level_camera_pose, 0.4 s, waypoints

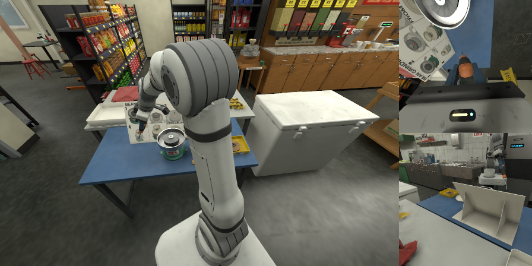R -282 434 531, -41 90 16, -4 16 -99, 32. Camera 1558, 0 68 73, 100 0 0
R429609383459590516496516401032

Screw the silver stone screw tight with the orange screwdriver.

R434601386470594515547528417023
